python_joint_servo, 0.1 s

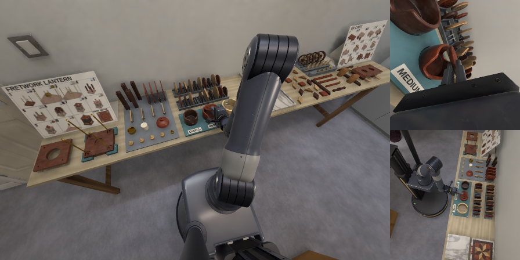R joints 22 42 128 -32 -60 -84, 498 -69 900, 92 11 -37, 37 4 93, 8. Torso joints 474. Base. Head -12 57. Camera 9 139 1486, 53 -11 -84, -20 -98 0
arm.servo_j([0.386, 0.734, 2.234, -0.553, -1.041, -1.471])
arm.gripper.move(0.008)
torso.move(0.474)
base.move(0.000, 0.000, 0.000)
head.move(-0.202, 1.001)

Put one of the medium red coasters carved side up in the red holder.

arm.servo_j([0.385, 0.756, 2.229, -0.547, -1.055, -1.482])
arm.gripper.move(0.000)
